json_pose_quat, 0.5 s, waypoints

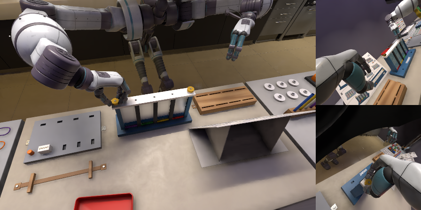R 697 -439 196, -1 2 -100, -19 98 2, 21, tips 21 36 153, 30 77 154, 6 77 155. L 682 124 243, 32 -32 -89, -62 64 -45, 31, tips 21 -32 153, 30 -83 155, 6 -84 155. Camera 1136 -459 669, -57 27 -78, 41 91 2
{"right": {"position": [0.697, -0.439, 0.196], "rotation": [0.004, 0.097, -0.995, -0.011], "gripper": 0.021, "thumb": [0.021, 0.036, 0.153], "index": [0.030, 0.077, 0.154], "middle": [0.006, 0.077, 0.155]}, "left": {"position": [0.682, 0.124, 0.243], "rotation": [0.089, -0.364, 0.902, -0.216], "gripper": 0.031, "thumb": [0.021, -0.032, 0.153], "index": [0.030, -0.083, 0.155], "middle": [0.006, -0.084, 0.155]}}

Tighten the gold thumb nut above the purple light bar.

{"right": {"position": [0.696, -0.437, 0.197], "rotation": [-0.004, -0.289, -0.957, -0.013], "gripper": 0.006, "thumb": [0.023, 0.050, 0.149], "index": [0.030, 0.070, 0.151], "middle": [0.006, 0.071, 0.152]}, "left": {"position": [0.682, 0.124, 0.244], "rotation": [0.089, -0.364, 0.902, -0.215], "middle": [0.006, -0.083, 0.155]}}
